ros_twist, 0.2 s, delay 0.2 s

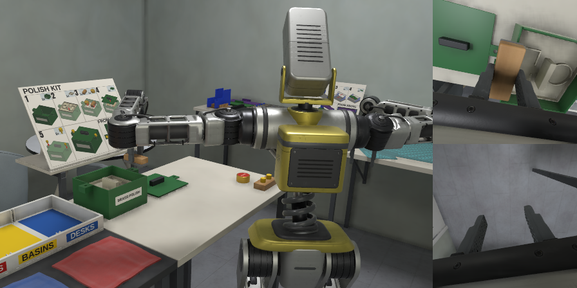R 271 -287 163, 0 0 -100, 42 91 0, 60. L 272 527 155, 0 -1 -100, -81 59 -1, 33. Base. Camera -1132 303 610, 96 -4 -27, -3 -100 4

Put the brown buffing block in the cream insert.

right_twist: {linear: {x: 0.000, y: 0.000, z: 0.000}, angular: {x: 0.00, y: 0.00, z: 0.00}}
right_gripper: {position: 0.060}
left_twist: {linear: {x: -0.048, y: 0.073, z: -0.011}, angular: {x: 0.00, y: 0.00, z: 0.00}}
left_gripper: {position: 0.020}
cmd_vel: {linear: {x: 0.000, y: 0.000}, angular: {z: 0.00}}
